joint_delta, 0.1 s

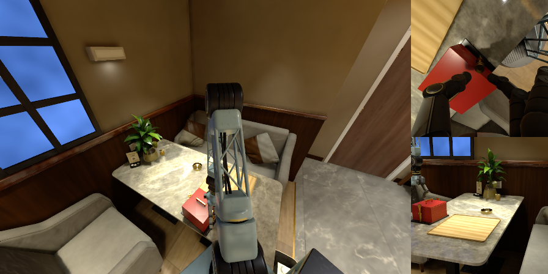R joints 30 36 0 143 39 1 143, 385 -194 202, 1 0 -100, -84 54 -1, 35, tips 0 -30 176, 30 122 160, 0 28 178, -30 121 160. Torso joints 668. Base. Camera 11 149 1090, 67 -50 -55, -60 -80 0

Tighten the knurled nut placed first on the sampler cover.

R444468457490370548451499t500501500i500503497m500500500r500503498
